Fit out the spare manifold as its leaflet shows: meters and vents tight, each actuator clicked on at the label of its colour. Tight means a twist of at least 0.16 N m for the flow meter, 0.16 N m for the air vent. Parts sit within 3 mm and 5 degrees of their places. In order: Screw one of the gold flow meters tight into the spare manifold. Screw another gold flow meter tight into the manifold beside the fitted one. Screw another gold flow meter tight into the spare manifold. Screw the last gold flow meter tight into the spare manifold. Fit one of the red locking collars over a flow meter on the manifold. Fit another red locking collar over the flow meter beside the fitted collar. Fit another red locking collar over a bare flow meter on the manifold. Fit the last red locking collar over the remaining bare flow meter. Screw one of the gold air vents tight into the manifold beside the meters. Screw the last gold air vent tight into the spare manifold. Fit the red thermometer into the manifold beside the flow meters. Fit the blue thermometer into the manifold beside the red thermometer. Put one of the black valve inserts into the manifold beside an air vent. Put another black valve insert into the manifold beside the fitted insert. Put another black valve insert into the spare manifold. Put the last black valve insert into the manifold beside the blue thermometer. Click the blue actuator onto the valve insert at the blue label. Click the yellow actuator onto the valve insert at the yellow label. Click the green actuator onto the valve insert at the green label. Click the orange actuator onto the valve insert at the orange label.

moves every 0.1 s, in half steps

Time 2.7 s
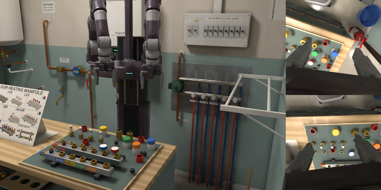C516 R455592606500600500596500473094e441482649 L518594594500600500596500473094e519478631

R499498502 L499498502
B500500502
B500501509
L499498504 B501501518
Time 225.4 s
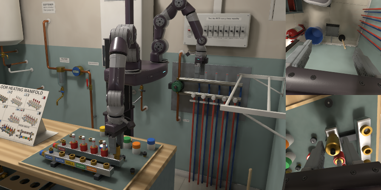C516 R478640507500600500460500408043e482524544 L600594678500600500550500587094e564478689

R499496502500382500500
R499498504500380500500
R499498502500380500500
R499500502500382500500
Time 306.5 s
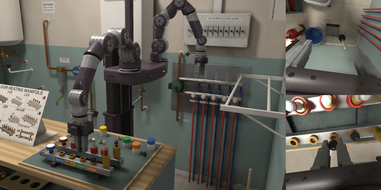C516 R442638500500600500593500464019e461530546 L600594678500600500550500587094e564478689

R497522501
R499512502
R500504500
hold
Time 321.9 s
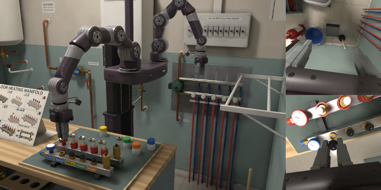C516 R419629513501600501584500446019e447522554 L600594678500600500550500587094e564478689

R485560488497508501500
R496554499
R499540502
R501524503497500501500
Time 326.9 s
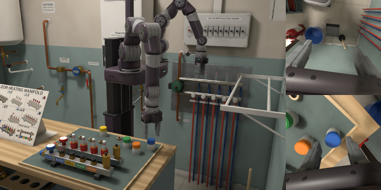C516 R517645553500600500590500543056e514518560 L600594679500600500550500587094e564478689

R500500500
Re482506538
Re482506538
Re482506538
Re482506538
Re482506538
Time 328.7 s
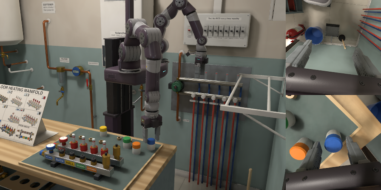C516 R517651553499600500590500544056e515524557 L600594679500600500550500587094e564478689

R499518502498500499460
R499506502498500499460
R499500502498500499460
R499500502500500500490
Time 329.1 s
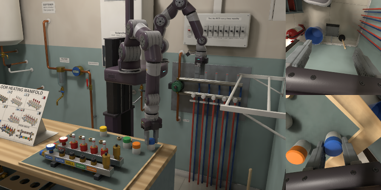C516 R517654553500600500590500544039e515527557 L600594679500600500550500587094e564478689

R499496502500500500490
R497486501501500498490
R497472501e497474497 Le498500499
R494454500500502500500e495456496 Le496500499
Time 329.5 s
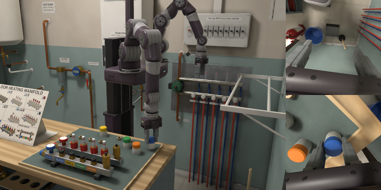C516 R517651553500600500590500544039e515524557 L600594679500600500550500587094e564478689

R484440496500506500500e486442497 Le496500499
R459430485500520500500
R433428475500532500500
R409434464502544501500
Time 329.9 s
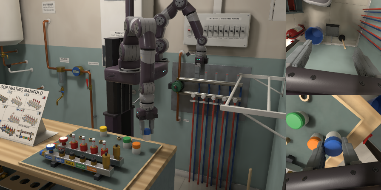C516 R509638550500600499595500532039e506511557 L601594679500600500550500587094e564478689

R393442460502552501500
R386452456500556500500
R383458454500558500500
R379464453501558503500
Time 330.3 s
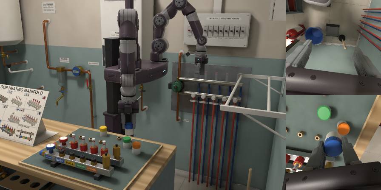C516 R487628541501600500600499494039e487503558 L600594679500600500550500587094e564478689

R378468450501558503500
R373472451499560502500
R371474452499560502500
R371480452499560502500
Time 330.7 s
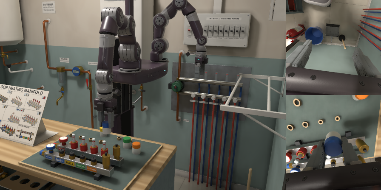C516 R461622530501600500588499453039e470501559 L600594679500600500550500587094e564478689

R374488449501560503500
R373496446499562502500
R371502446499560504500
R375512451499558504500
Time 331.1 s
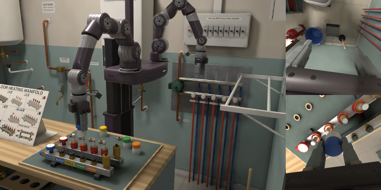C516 R435621519501600500561500421039e456509557 L600594679500600500550500587094e564478689

R388522456499552502500
R419536470499538502500
R451544482497524501500
R479542492497512503500
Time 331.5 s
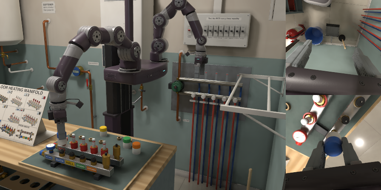C516 R418628512501600501536500407039e446523554 L600594678500600500550500587094e564478689

R496534500
R501522503
R501512503
hold
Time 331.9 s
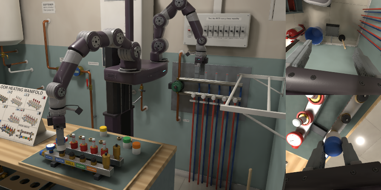C516 R417633512500600500534500406039e445527553 L600594679500600500550500587094e564478689

hold
hold
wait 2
R504498501
R506496502
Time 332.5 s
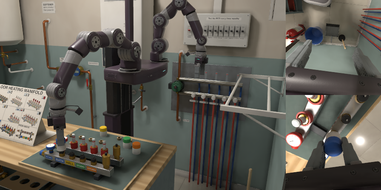C516 R417634512500600500534500406039e445527553 L600594679500600500550500587094e564478689

hold
Re493492489
hold
hold
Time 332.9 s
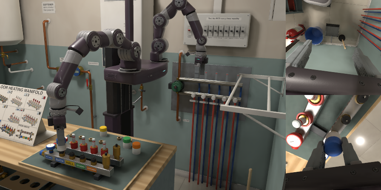C516 R417634512500600500534500406039e445527553 L600594679500600500550500587094e564478689

R499502502
R497506501
R497512501
R500514500
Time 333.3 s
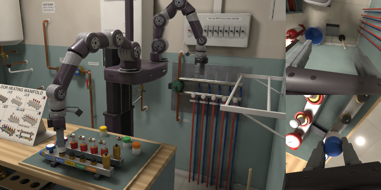C516 R417636512500600500534500406039e445528552 L600594679500600500550500587094e564478689

R502516501
R502514501
R501510503
R501504503
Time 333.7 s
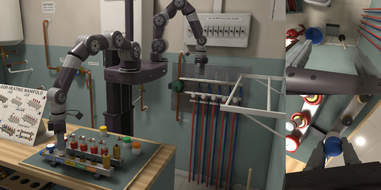C516 R417639512500600500534500406039e444531552 L600594679500600500550500587094e564478689

hold
hold
R500504500
R499510502
R501512503
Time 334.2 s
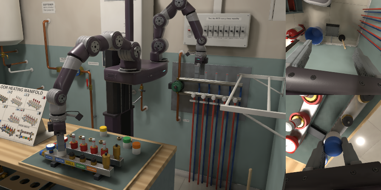C516 R417640512500600500534500406039e444533552 L600594679500600500550500587094e564478689

R501508503
hold
R499504502
hold
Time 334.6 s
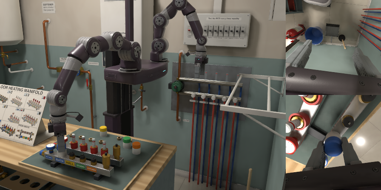C516 R417641512500600500534500406039e444534551 L600594679500600500550500587094e564478689

hold
R499504502500500500514
hold
hold
